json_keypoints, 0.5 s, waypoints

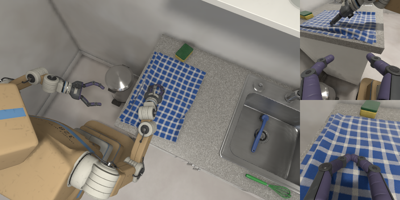R 522 -269 924, 81 11 -57, 14 -99 0, 0, tips 0 -4 146, 0 7 147. L 326 -30 975, 30 -83 -47, -94 -34 0, 72, tips 0 45 146, 0 -44 147. Camera 142 -389 1956, 27 12 -96, 43 -90 1
{"right": {"points": [424.7, -282.6, 992.2, 521.0, -259.4, 923.8, 523.7, -279.2, 923.8], "thumb": [0.0, -4.5, 146.4], "index": [0.0, 6.7, 147.5]}, "left": {"points": [290.1, 69.9, 1031.5, 282.5, -45.1, 974.7, 369.2, -14.1, 974.9], "thumb": [0.0, 45.0, 146.3], "index": [0.0, -43.7, 146.7]}}

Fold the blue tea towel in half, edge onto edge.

{"right": {"points": [421.2, -260.1, 990.7, 517.2, -236.8, 921.8, 519.9, -256.6, 921.8], "thumb": [0.0, 6.4, 141.4], "index": [0.0, -9.8, 139.4]}, "left": {"points": [290.3, 70.0, 1031.4, 282.4, -45.2, 974.6, 369.7, -13.9, 974.8], "thumb": [0.0, 45.2, 146.3], "index": [0.0, -44.1, 146.7]}}
